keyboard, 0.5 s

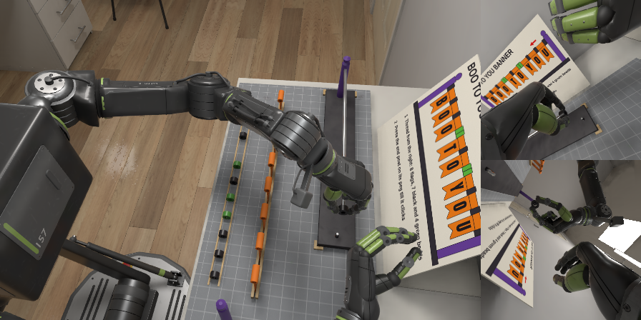R 220 606 256, 91 -12 40, -42 -27 87, 6, tips 15 36 124, 21 58 125, 4 58 125, -13 58 122, -28 60 109. L 153 708 383, 0 100 0, -99 0 16, 6, tips 16 -31 124, 16 -60 126, 6 -45 63, -10 -43 56, -22 -42 51. Base. Camera 844, -6 81 59, 100 7 0

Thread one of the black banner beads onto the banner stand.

L> d2 w16 x6
